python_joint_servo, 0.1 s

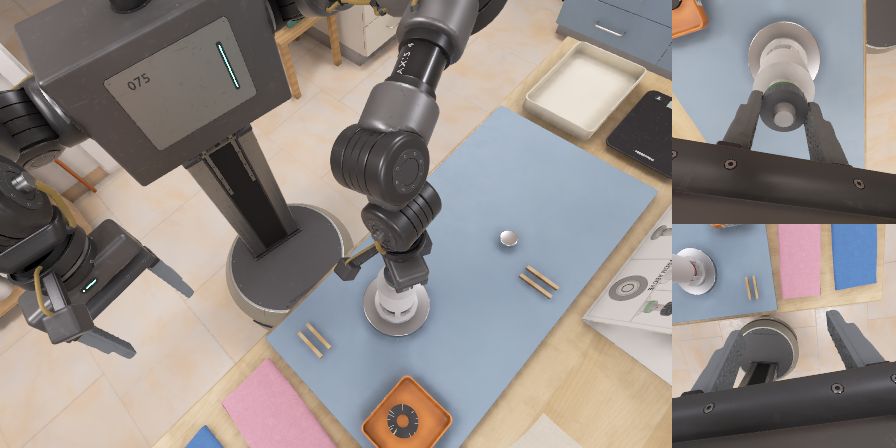R joints 144 30 -114 115 -69 30 -20, 486 -198 402, 25 7 -96, 26 -97 0, 80. L joints 114 10 -116 88 -69 24 -121, 562 108 208, 0 -1 -100, -95 31 0, 42. Torso joints 802. Base. Camera 736 -43 840, -44 17 -88, 57 81 -12
right.servo_j([2.516, 0.524, -1.987, 2.004, -1.200, 0.520, -0.355])
right.gripper.move(0.080)
left.servo_j([1.988, 0.181, -2.022, 1.533, -1.202, 0.427, -2.119])
left.gripper.move(0.042)
torso.move(0.802)
base.move(0.000, 0.000, 0.000)

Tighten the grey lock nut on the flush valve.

right.servo_j([2.515, 0.524, -1.988, 2.003, -1.200, 0.520, -0.356])
left.servo_j([2.015, 0.166, -2.077, 1.537, -1.146, 0.460, -2.485])
left.gripper.move(0.037)
